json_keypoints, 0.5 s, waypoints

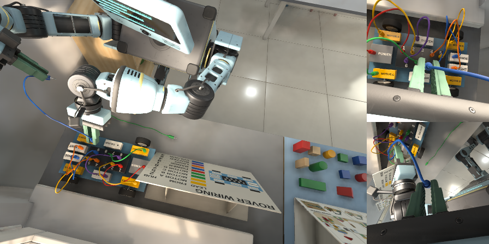R 531 -202 1118, -6 52 -85, -71 -62 -33, 12. L 623 -65 953, 52 3 -85, 5 -100 0, 12. Base. Camera 713 252 1565, -38 -9 -92, -34 94 5
{"right": {"points": [538.5, -264.9, 1219.8, 542.4, -192.4, 1123.0, 519.8, -212.2, 1112.5]}, "left": {"points": [560.0, -68.5, 1054.9, 623.8, -81.2, 952.8, 622.2, -49.5, 952.8]}, "base": [0.0, 0.0, 0.000]}

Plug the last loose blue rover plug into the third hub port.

{"right": {"points": [575.5, -266.5, 1150.4, 586.2, -212.2, 1043.4, 576.1, -227.9, 1036.3]}, "left": {"points": [583.5, -66.6, 975.7, 647.1, -73.6, 873.6, 646.1, -53.6, 873.6]}, "base": [0.0, 0.1, 0.000]}
